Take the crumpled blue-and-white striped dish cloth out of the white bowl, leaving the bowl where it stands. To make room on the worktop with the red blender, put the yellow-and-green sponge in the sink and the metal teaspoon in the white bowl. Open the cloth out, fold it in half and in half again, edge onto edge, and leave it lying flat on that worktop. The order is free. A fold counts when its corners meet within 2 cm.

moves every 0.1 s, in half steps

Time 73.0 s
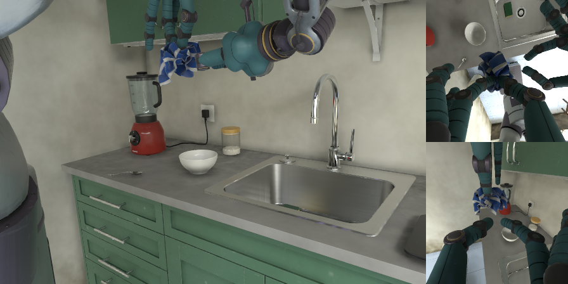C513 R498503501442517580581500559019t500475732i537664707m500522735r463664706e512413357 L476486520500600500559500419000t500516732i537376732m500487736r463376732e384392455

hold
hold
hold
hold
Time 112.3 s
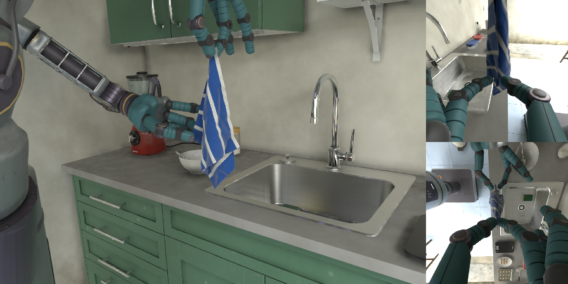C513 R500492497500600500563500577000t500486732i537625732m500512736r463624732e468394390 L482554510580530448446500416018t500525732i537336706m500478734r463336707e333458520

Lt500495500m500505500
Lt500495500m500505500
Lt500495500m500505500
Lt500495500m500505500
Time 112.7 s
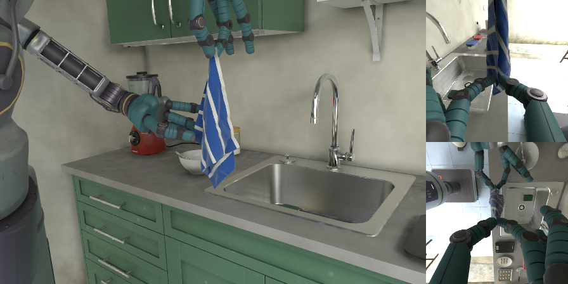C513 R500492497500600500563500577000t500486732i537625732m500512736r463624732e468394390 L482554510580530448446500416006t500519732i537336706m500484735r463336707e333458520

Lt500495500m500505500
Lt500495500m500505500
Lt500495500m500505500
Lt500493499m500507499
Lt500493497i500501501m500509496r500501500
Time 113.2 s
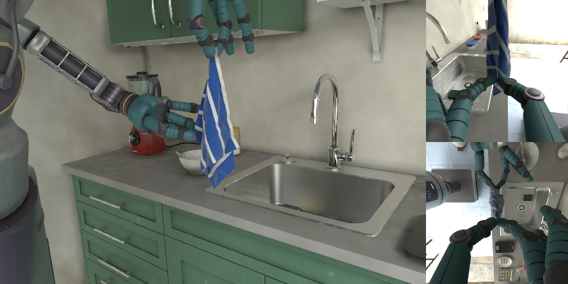C513 R500492497500600500563500577000t500486732i537625732m500512736r463624732e468394390 L482554510580530448446500416000t500515733i537336706m500487736r463336707e333458520

Lt500484493i500508507m500522490r500505504
Lt500476488i500510508m500534482r500509508
Lt500474487i500510508m500538480r500510508
Li500510508r500510508
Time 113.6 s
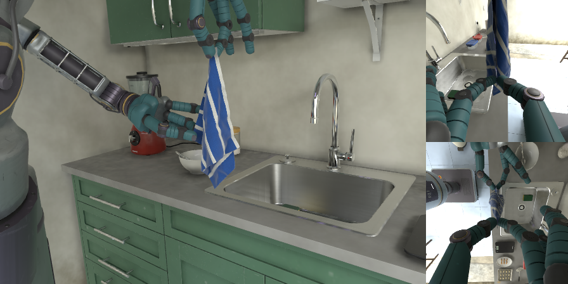C513 R500492497500600500563500577000t500486732i537625732m500512736r463624732e468394390 L482554510580530448445500416000t500515733i537345714m500487736r463343713e333458520

Li500510507r500512509
Li500511507r500506504
Li500511507
Li500511507r500499499
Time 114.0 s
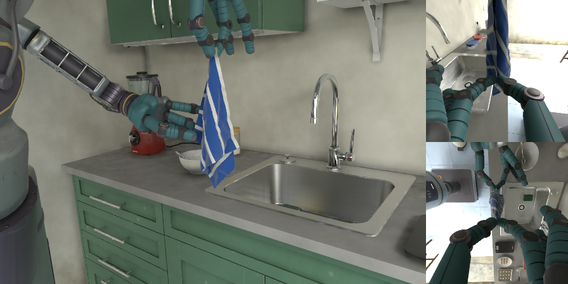C513 R500492497500600500563500577000t500486732i537625732m500512736r463624732e468394390 L482554510580530448445500416000t500515733i537358723m500487736r463361726e333458520

Li500511506
Li500510505
Li500508504r500495497
Li500508503
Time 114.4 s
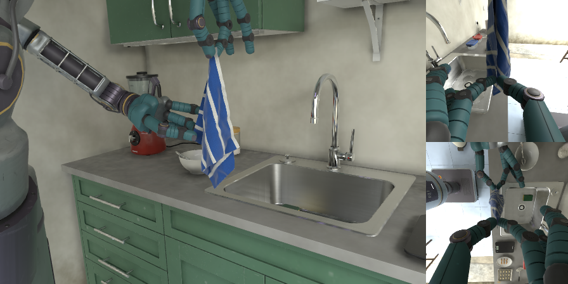C513 R500492497500600500563500577000t500486732i537625732m500512736r463624732e468394390 L482554510580530448445500416000t500515733i537370730m500487736r463363727e333458520

hold
hold
hold
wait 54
R494502503503500499500 L487488511505502503500
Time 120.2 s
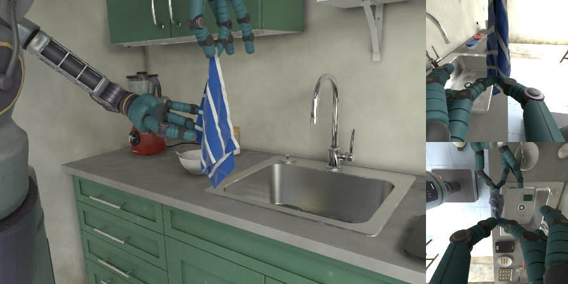C513 R500492497500600500563500577000t500486732i537625732m500512736r463624732e468394390 L482554510580530448446500416000t500514733i537376732m500487736r463358725e333458520

R488502509504498500500 L471474525508502507500
R479502516506498501500 L455456541512504512500
R473504521508498502500 L445448549515506514500
R472506523508498502500 L441444556516506516500
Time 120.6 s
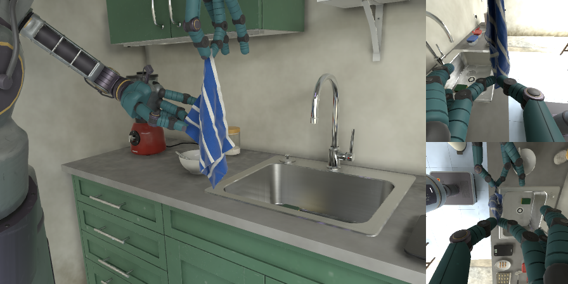C513 R496493501499600504562498578000t500486732i537625732m500512736r463624732e467393390 L473546518576540449444503417000t500514733i537376732m500487736r463358725e332444514

R471504525508498502500 L440442555516506516500
R470504524508498502500 L439442557516506516500
R469506526511498502500 L439442557516508516500
R469508528511498502500 L438444558516508516500
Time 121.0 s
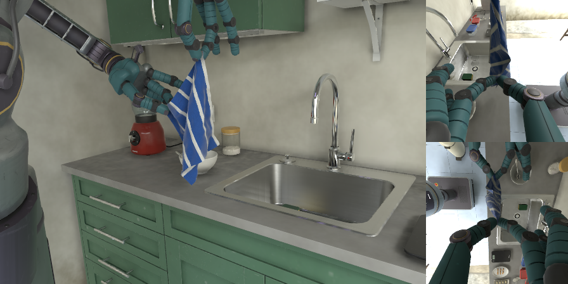C513 R490494507497600509561494579000t500486732i537625732m500512736r463624732e466393391 L459534531569555453441505420000t500514733i537376732m500487736r463358725e332429505

R468508530508498502500 L437448560517508515500
R462512533508496502500 L434456561518508513500
R457516537511496502500 L433464563518508513500
R452518541511494502500 L429470565518508513500
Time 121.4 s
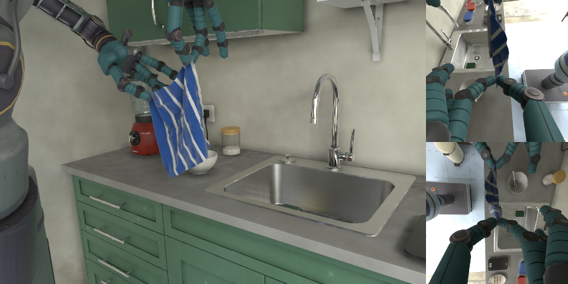C513 R481497515496599515559491580000t500486732i537625732m500512736r463624732e465394393 L444525545560567457436509424000t500514733i537376732m500487736r463358725e332421499

R450520545511494502500 L429474565519508511500
R445524549509494501500 L426482566519510511500
R443526550509494501500 L426488566519510511500
R442526552511494502500 L426490566521510512500
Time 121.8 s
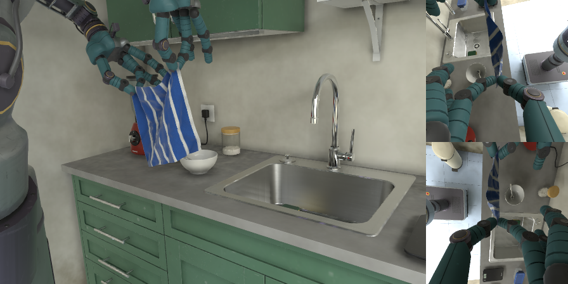C513 R470501526494598520555486582000t500486732i537625732m500512736r463624732e462396400 L428520560552577464430514430000t500514733i537376732m500487736r463358725e331420498

R442528552511494502500 L426490566522508510500
R444526551511494502500 L428488567520508509500
R445528554511492502500 L428490567520510509500
R450530557511492502500 L434494568520512509500
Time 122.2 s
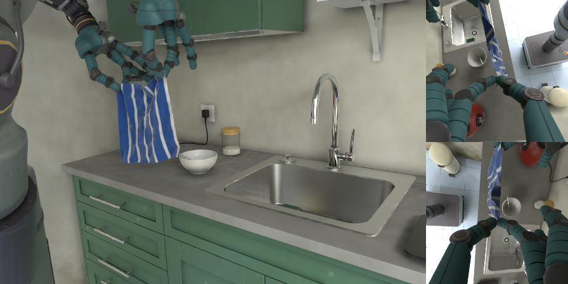C513 R457507539492596525551482584000t500486732i537625732m500512736r463624732e459399407 L411518575545585472425519437000t500514733i537376732m500487736r463358725e331421499

R455532557511492502500 L439498571520512509500
R462532561511490502500 L447504573521512508500
R467534564512490503500 L456508574519514507500
R476538567512490503500 L466512573519516504500
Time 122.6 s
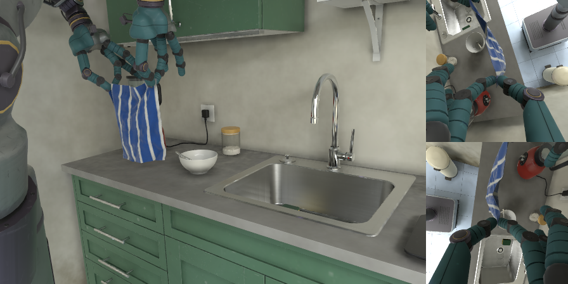C513 R447515553489595530545478586000t500486732i537625732m500512736r463624732e457406418 L399518592539590480418524448000t500514733i537376732m500487736r463358725e332427503

R485538565513490501500 L474516571519516504500
R489530554511490502500 L482514559515514502500t500475488
R492520537509492501500 L490510541511510502500
R497510517 L496506519508504502500
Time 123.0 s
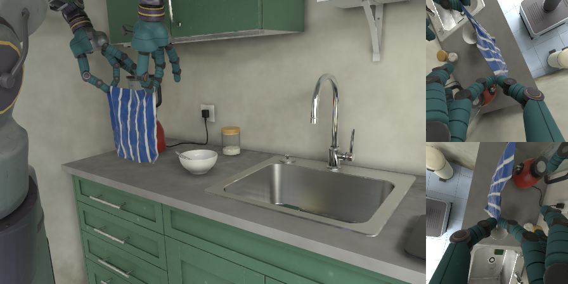C513 R444521565486593534539473588000t500486732i537625732m500512736r463624732e458414427 L394521606536592484413527459000t500514733i537376732m500487736r463358725e336436510

hold
hold
hold
hold
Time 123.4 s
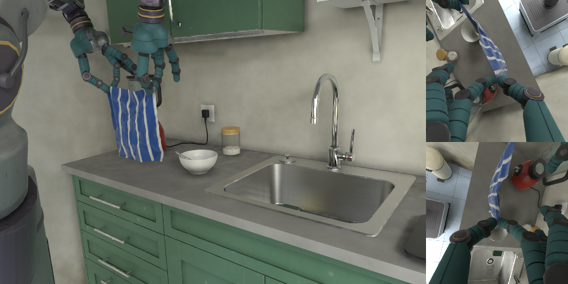C513 R444521566486592536539472588000t500486732i537625732m500512736r463624732e458413426 L394521606535593486413527460000t500514733i537376732m500487736r463358725e336435510

hold
R502498497
R503498495
L502498497
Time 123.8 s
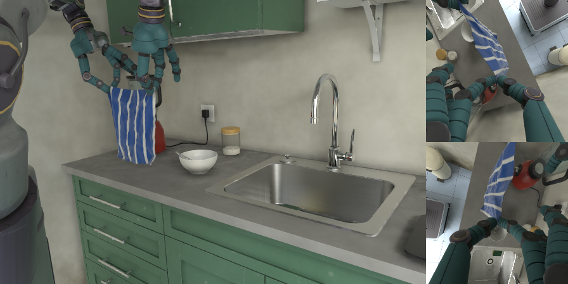C513 R444521566486592536539472588000t500486732i537625732m500512736r463624732e458413426 L394521606535593486413527460000t500514733i537376732m500487736r463358725e336435510

hold
hold
hold
hold
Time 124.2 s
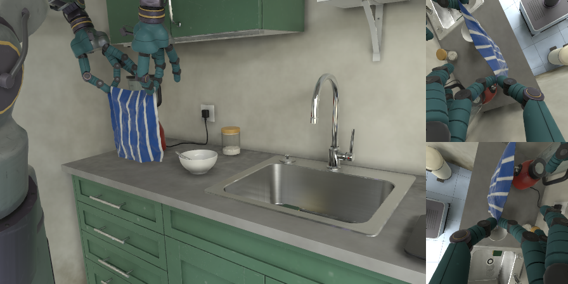C513 R444521566486592536539472588000t500486732i537625732m500512736r463624732e458413426 L395521606535593486413527460000t500514733i537376732m500487736r463358725e336435510

hold
hold
hold
hold
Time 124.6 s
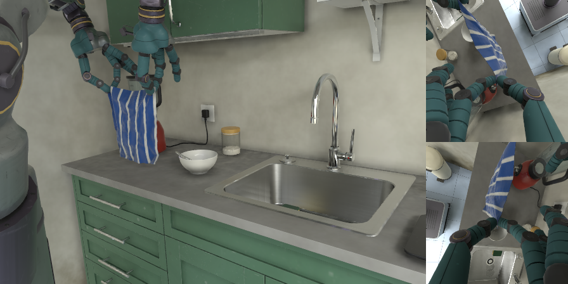C513 R444521566486592536539472588000t500486732i537625732m500512736r463624732e458413426 L395521606535593486413527460000t500514733i537376732m500487736r463358725e336435510

hold
hold
hold
hold
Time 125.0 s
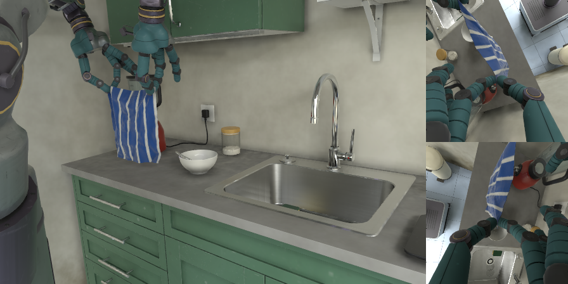C513 R444521566486592536539472588000t500486732i537625732m500512736r463624732e458413426 L395521606535593486413527460000t500514733i537376732m500487736r463358725e336435510

hold
hold
hold
hold
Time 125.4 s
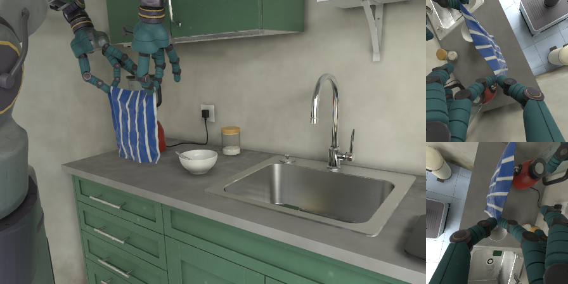C513 R444521566486592536539472588000t500486732i537625732m500512736r463624732e458413426 L395521606535593486413527460000t500514733i537376732m500487736r463358725e336435510

hold
hold
hold
hold
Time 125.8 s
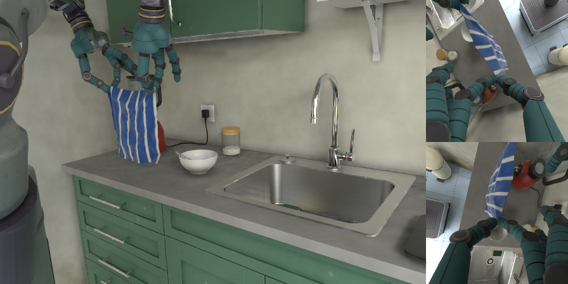C513 R444521566486592536539472588000t500486732i537625732m500512736r463624732e458413426 L395521606535593486413527460000t500514733i537376732m500487736r463358725e336435510

hold
hold
hold
hold
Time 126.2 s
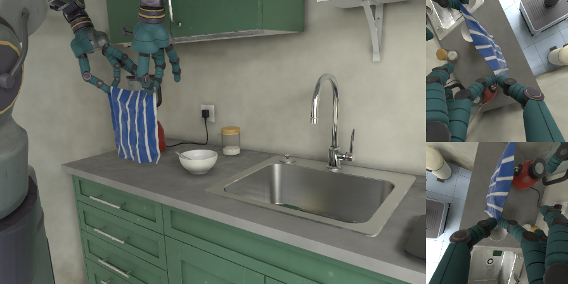C513 R444521566486592536539472588000t500486732i537625732m500512736r463624732e458413426 L395521606535593486413527460000t500514733i537376732m500487736r463358725e336435510

hold
hold
hold
hold
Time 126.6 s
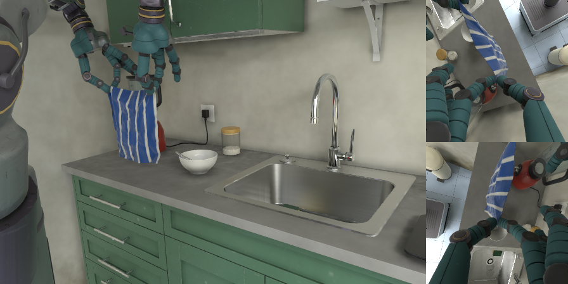C513 R444521566486592536539472588000t500486732i537625732m500512736r463624732e458413426 L395521606535593486413527460000t500514733i537376732m500487736r463358725e336435510

hold
hold
hold
hold
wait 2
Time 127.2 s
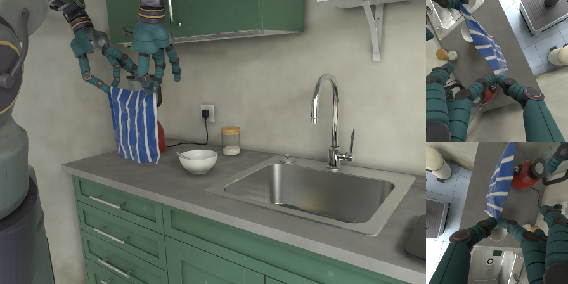C513 R444521566486592536539472588000t500486732i537625732m500512736r463624732e458413426 L395521606535593486413527460000t500514732i537376732m500487736r463358725e336435510

hold
hold
R501502498 L501502498
R507512504500502496500 L504514505507498500500
R513526510502504489500 L509528512513496498500
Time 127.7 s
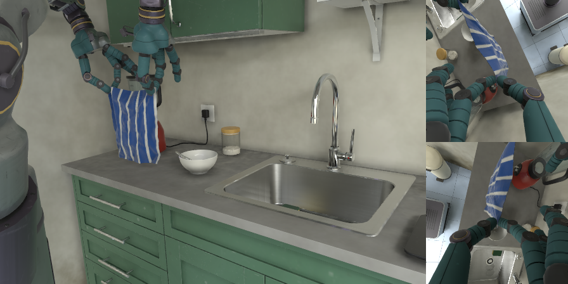C513 R445522567487593536539472587000t500486732i537625732m500512736r463624732e457414427 L395523607535593488413528460000t500514732i537376732m500487736r463358725e336435510

R510542506502504489500 L507540509511496497500
R504548498500502493500 L500546500507498500500e479498497
R494550487499504497500 L491548488503496502500
R484546476498506499500 L484546476502492504500
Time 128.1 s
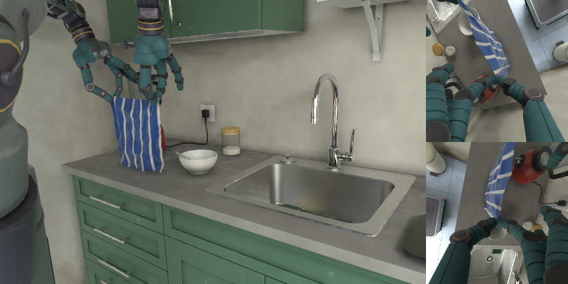C513 R446532567493593535540470587000t500486732i537625732m500512736r463624732e454415430 L395533608535593493414530459000t500514732i537376732m500487736r463358725e332433508

R475546467496506500500 L477544468500488504500
R472542465495506501500 L471542462500486504500
R471546462492508502500 L470542461499486506500
R470546461492508502500 L471542459498486508500
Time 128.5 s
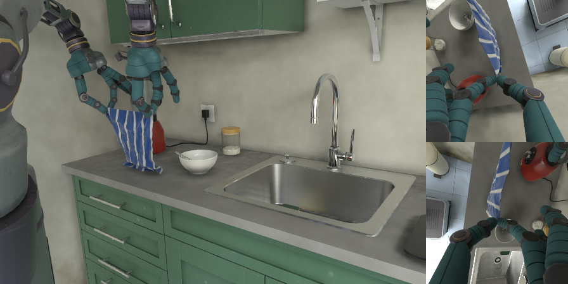C513 R440542560494595532545474586000t500486732i537625732m500512736r463624732e450415430 L389543601532595496417526450000t500514732i537376732m500487736r463358725e327427503

R468544460492508502500 L471544459498486508500
R470544461492508502500 L469544458498486508500
R470544461494508503500 L469544458496486507500
R468546460494510503500 L471542459496486507500
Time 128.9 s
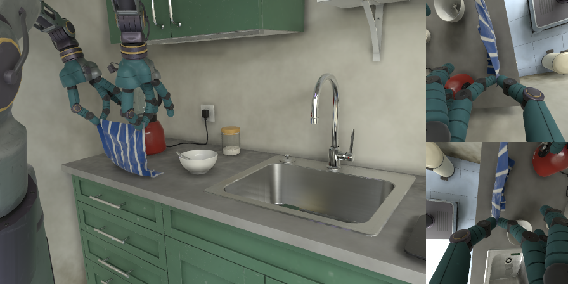C513 R434552552494596527551480584000t500486732i537625732m500512736r463624732e446414431 L383552593528596498422521440000t500514732i537376732m500487736r463358725e325422499

R468544460492510502500 L471544459495486509500
R467544462493508500500 L471542459497486510500
R470544461492508502500 L470542461498486508500
R471546459492508502500 L471544459498486508500
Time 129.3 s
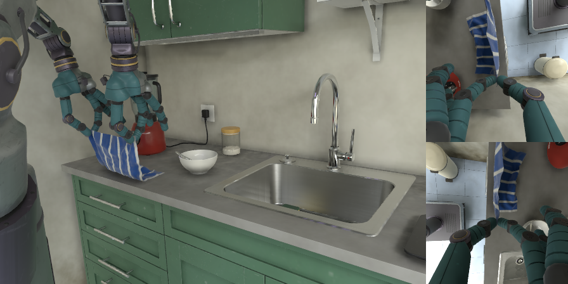C513 R427562544495597522557485581000t500486732i537625732m500512736r463624732e441415432 L376562585523597498429516431000t500514732i537376732m500487736r463358725e325419496

R470546461492508502500 L469544458497486510500
R469544463492508502500 L472542460496488507500
R474536469495506501500 L475536467497490505500
R480528474495504501500 L481528473497492505500
